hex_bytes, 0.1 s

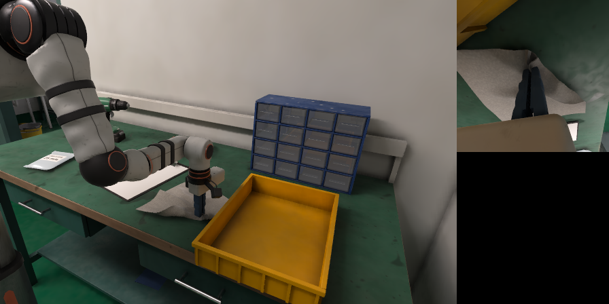R -71 493 677, -1 100 -1, -58 -1 -82, 3. Camera 1329, 1 39 92, 100 -4 0

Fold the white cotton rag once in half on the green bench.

7FB80580A7E57F0801DDF
